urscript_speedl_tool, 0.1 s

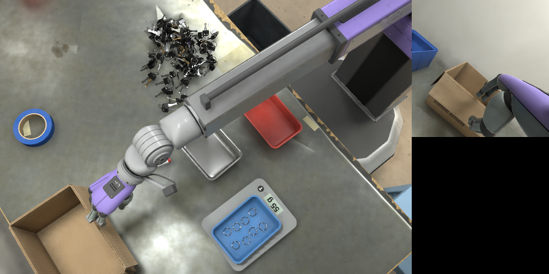R -212 993 151, -19 97 -16, -75 -24 -62, 42, tips 15 19 122, 23 76 123, 6 77 123, -8 32 78, -18 33 70. Camera 1196, 1 95 32, 100 -1 0

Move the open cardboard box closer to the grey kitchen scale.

speedl(in_tool([-0.006, 0.067, 0.042, -0.24, -0.03, 0.17]), a=5)
rq_move(111)
set_thumb([0.000, 0.000, 0.000])
set_index([0.000, 0.000, 0.000])
set_middle([0.000, 0.000, 0.000])
set_ring([0.000, 0.000, 0.000])
set_little([0.000, 0.000, 0.000])
